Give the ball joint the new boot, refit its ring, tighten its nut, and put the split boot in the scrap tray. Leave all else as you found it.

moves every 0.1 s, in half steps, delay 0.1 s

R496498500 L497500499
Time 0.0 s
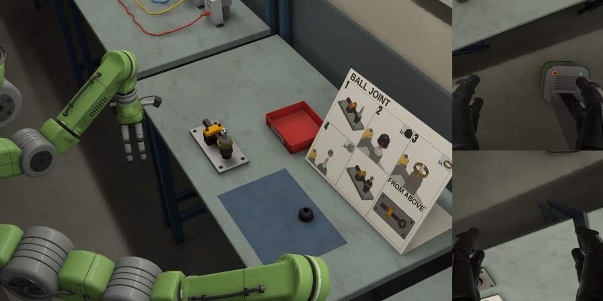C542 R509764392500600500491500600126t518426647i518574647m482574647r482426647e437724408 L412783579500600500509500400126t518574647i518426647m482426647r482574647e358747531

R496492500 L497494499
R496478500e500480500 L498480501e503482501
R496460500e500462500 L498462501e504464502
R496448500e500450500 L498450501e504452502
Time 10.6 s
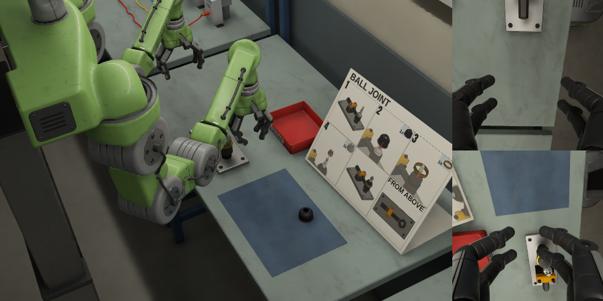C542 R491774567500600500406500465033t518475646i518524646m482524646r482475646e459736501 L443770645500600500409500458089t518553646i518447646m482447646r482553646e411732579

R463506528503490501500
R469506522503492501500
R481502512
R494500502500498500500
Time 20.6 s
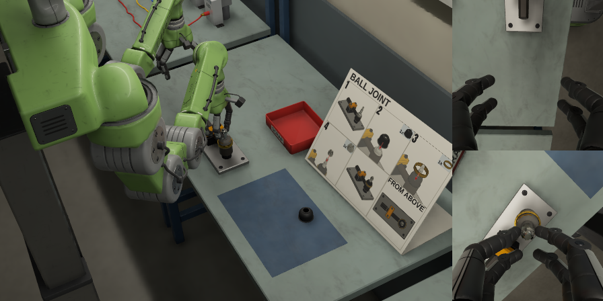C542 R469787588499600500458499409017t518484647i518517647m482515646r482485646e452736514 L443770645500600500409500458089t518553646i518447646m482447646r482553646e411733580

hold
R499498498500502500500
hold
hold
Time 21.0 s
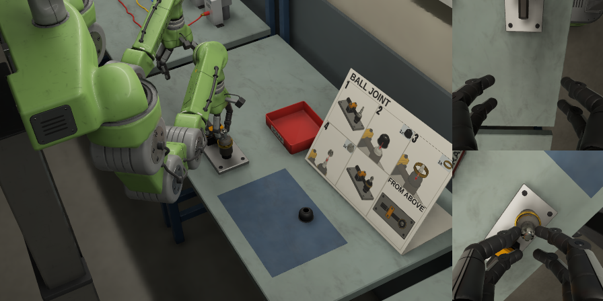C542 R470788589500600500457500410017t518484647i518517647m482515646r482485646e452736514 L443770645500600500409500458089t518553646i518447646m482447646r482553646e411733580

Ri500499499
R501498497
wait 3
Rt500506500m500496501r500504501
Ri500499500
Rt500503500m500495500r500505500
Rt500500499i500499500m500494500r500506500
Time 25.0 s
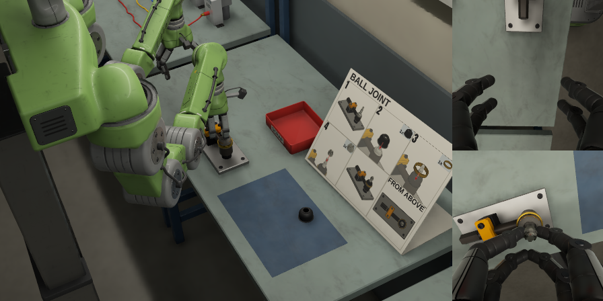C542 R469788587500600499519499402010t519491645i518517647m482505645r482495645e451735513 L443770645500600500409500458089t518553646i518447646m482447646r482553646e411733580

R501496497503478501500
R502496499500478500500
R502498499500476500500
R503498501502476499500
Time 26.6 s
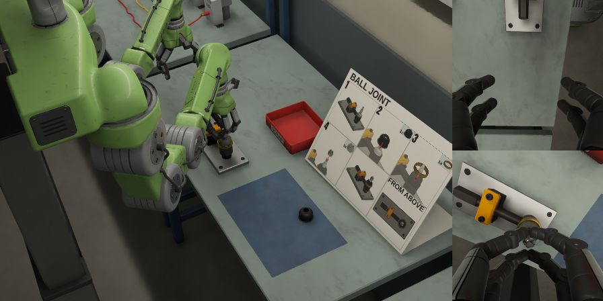C542 R472787586500600500581500442000t519499642i518505642m482505645r482495645e452733511 L443770645500600500409500458089t518553646i518447646m482447646r482553646e411733580

Ri500477487r500531479
Rt500515491r500531480
R493500493t500509495i500484492m500478487r500522487
Rt500496501i500499500m500496497r500504497
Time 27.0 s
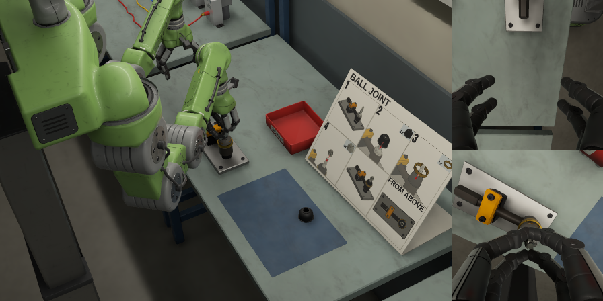C542 R472787586501600500582500443000t519498643i518505643m482505645r482495645e452733511 L443770645500600500409500458089t518553646i518447646m482447646r482553646e411733579

Rt499487503i500509503m500509501r500490501
Rt499487503i500511504m500511501r500489501
Ri500513504
Ri500509503
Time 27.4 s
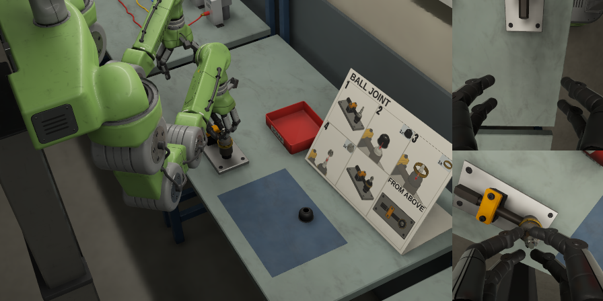C542 R472787586500600500582500443011t518486646i518513646m482513646r482487646e452733511 L443770645500600500409500458089t518553646i518447646m482447646r482553646e411733579

Ri500506501
hold
Ri500499499
Ri500496499
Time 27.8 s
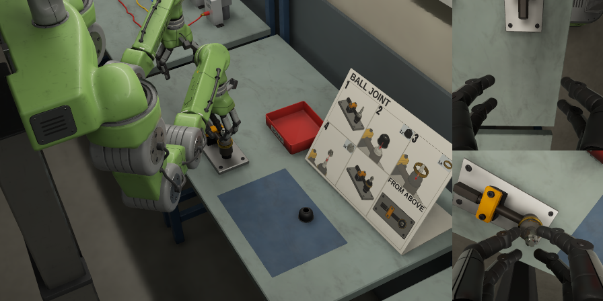C542 R471787585500600500582500443020t518484646i518520647m482516646r482484647e452733511 L443770645500600500409500458089t518553646i518447646m482447646r482553646e411733580

hold
hold
Rt500494500i500505500m500506500r500494500
R498498494500502500500t500493500i500507500m500507500r500493500
R497498492500506500500i500507499
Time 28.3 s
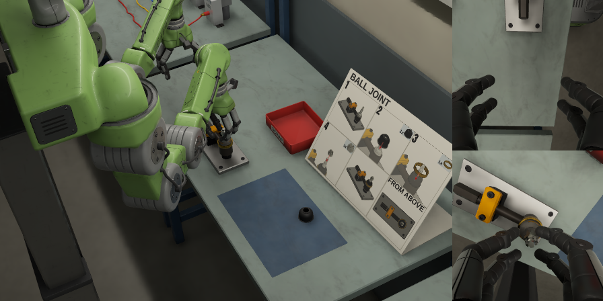C542 R471787585500600500582500442023t518481646i518520647m482519646r482481647e452733511 L443770645500600500409500458089t518553646i518447646m482447646r482553646e411733580

R496498491500512500500i500503500
R495498492500520500500
R493498493500526500500i500499500
R493500493500536500500
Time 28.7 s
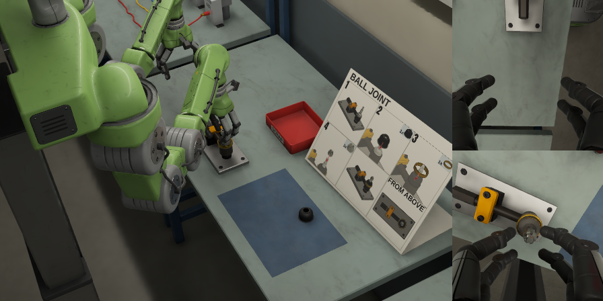C542 R470787584500600500573500432031t518477646i518524647m482523646r482477647e451734510 L443770645500600500409500458089t518553646i518447646m482447646r482553646e411733580

R493500493500542500500
R493498497500544500500
R496498500500544500500
R496498505500554500500
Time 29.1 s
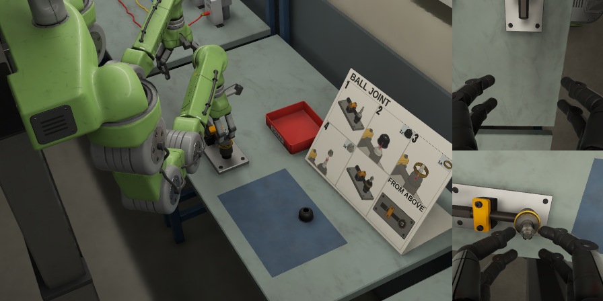C542 R469787584500600500548500413031t518477646i518524646m482523646r482477647e451735510 L443770645500600500409500458089t518553646i518447646m482447646r482553646e411733580

R495498508500568500500
R497498509500576500500
R499498510500578500500
R501498509500578500500
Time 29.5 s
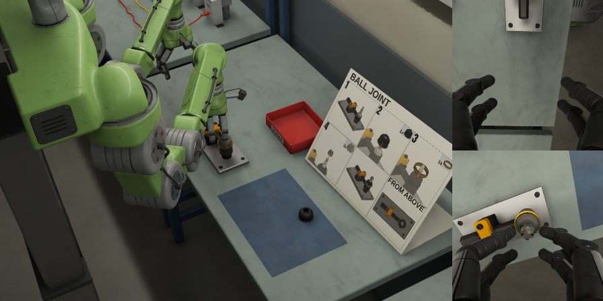C542 R469787587499600500498499400031t518477646i518524646m482523646r482477647e451736512 L443770645500600500409500458089t518553646i518447646m482447646r482553646e411733580

R501498509502578499500
R503498508502578499500
R503500505500578500500
R506498506500578500500
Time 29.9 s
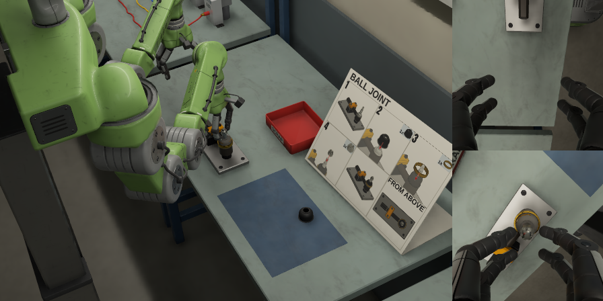C542 R469787589500600500450500413031t518477646i518524646m482523646r482477647e451737514 L443770645500600500409500458089t518553646i518447646m482447646r482553646e411733580

R506498506500578500500
R508498505500578500500
R512498504500578500500
R513498501500578500500
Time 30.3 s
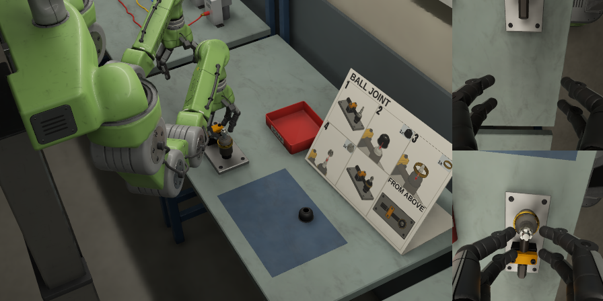C542 R472787591500600500408500460031t518477646i518524646m482523646r482477647e453737516 L443770645500600500409500458089t518553646i518447646m482447646r482553646e411733580

R510498501502578499500
R511498498502578499500
R511498495500578500500
R511498495500578500500
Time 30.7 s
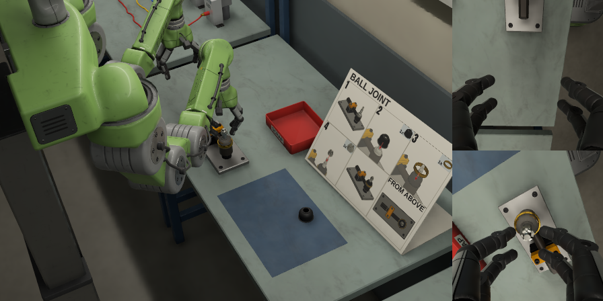C542 R475787591500600500401500516031t518477646i518524646m482523646r482477647e454737517 L443770645500600500409500458089t518553646i518447646m482447646r482553646e411733580

R510498494500578500500
R510498494500578500500
R509498492500578500500
R507498488500578500500
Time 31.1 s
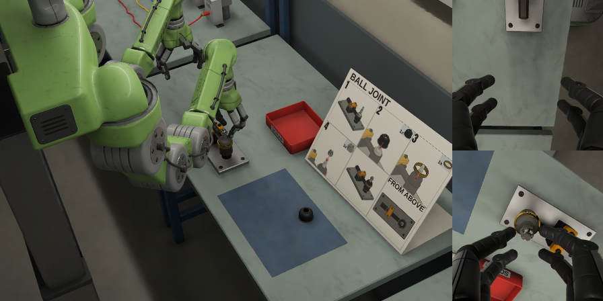C542 R477787590500600500421500561031t518477646i518524646m482523646r482477647e455738517 L443770645500600500409500458089t518553646i518447646m482447646r482553646e411733580

R506498487500578500500
R505498485500576500500
R503500486500574500500
R501500487500562500500
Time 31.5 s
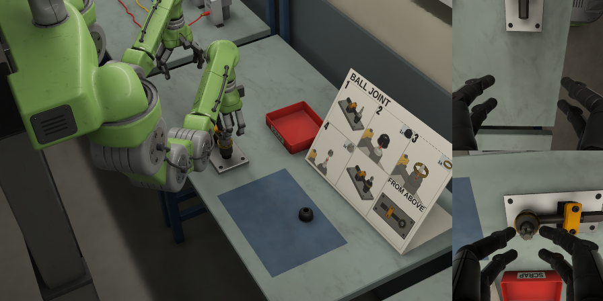C542 R478787588500600500466500594031t518477646i518524646m482523646r482477647e455740515 L443770645500600500409500458089t518553646i518447646m482447646r482553646e411733580

R499498491500546500500
R498498494500524500500
hold
hold
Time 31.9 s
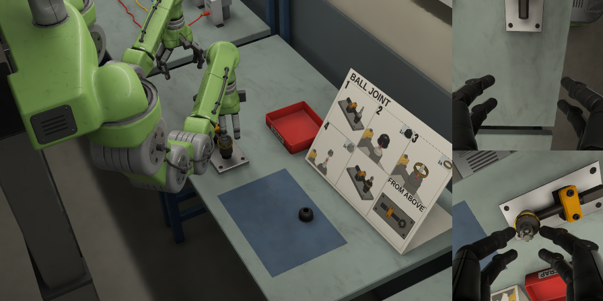C542 R478787587500600500494500600031t518477646i518524646m482523646r482477647e455741514 L443770645500600500409500458089t518553646i518447646m482447646r482553646e411733580

R500498496t500502500i500498500m500497500r500503500
R501498494i500497499m500497499r500503499
Rt500508498i500489497m500489497r500511497
Rt500504500i500496500m500496500r500504500
Rt500504500i500498501m500498501r500503501
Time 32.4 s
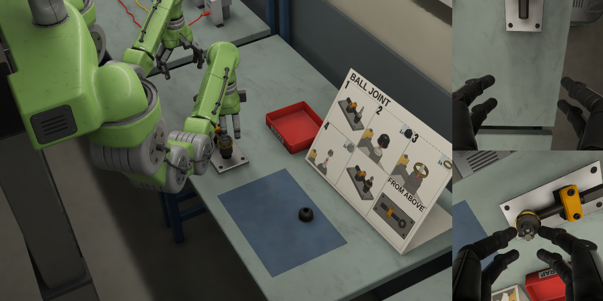C542 R478787586500600500493500600024t518480646i518520645m482519645r482481646e456741514 L443770645500600500409500458089t518553646i518447646m482447646r482553646e411733580

Rt500502501i500504502m500499502r500501502
Rt500504501m500497501r500504501
Rt500504500m500495500r500505500
Rt500505500i500501500m500495500r500506500
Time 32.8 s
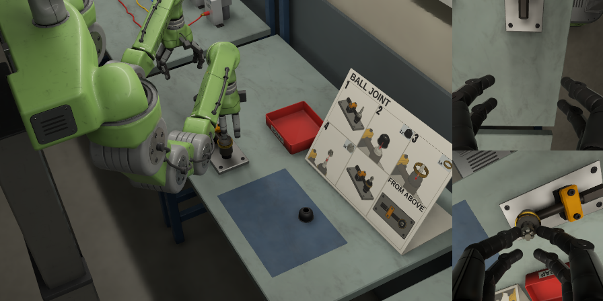C542 R478787586500600500493500600019t518486647i518520647m482514647r482486647e456741514 L443770645500600500409500458089t518553646i518447646m482447646r482553646e411733580

Rt501500500m500495500r500506500
Rm500495500r500505500
Rm500495500r500506500
Rm500494500
